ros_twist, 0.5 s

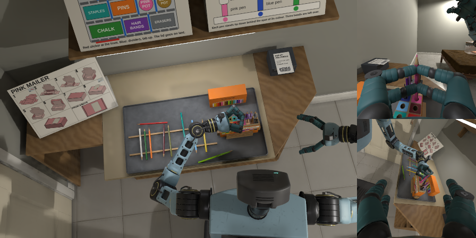R 356 -181 318, 15 88 -45, 87 10 49, 112, tips 19 -66 131, 19 66 131, -19 66 131, -19 -66 131. L 482 23 180, 31 -95 -2, -95 -31 1, 0, tips 19 7 110, 19 -6 108, -19 -4 107, -19 6 108. Base. Camera -169 115 1729, 38 12 -92, 6 -99 -10

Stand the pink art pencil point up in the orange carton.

right_twist: {linear: {x: 0.000, y: 0.000, z: 0.000}, angular: {x: 0.00, y: 0.00, z: 0.00}}
right_gripper: {position: 0.112}
right_thumb: {thumb_x: 0.000, thumb_y: 0.000, thumb_z: 0.000}
right_index: {index_x: 0.000, index_y: 0.000, index_z: 0.000}
right_middle: {middle_x: 0.000, middle_y: 0.000, middle_z: 0.000}
right_ring: {ring_x: 0.000, ring_y: 0.000, ring_z: 0.000}
left_twist: {linear: {x: 0.000, y: 0.000, z: 0.000}, angular: {x: 0.00, y: 0.00, z: 0.00}}
left_gripper: {position: 0.000}
left_thumb: {thumb_x: 0.000, thumb_y: 0.000, thumb_z: 0.000}
left_index: {index_x: 0.000, index_y: -0.003, index_z: 0.004}
left_middle: {middle_x: 0.000, middle_y: 0.000, middle_z: 0.000}
left_ring: {ring_x: 0.000, ring_y: 0.000, ring_z: 0.000}
cmd_vel: {linear: {x: 0.000, y: 0.000}, angular: {z: 0.000}}
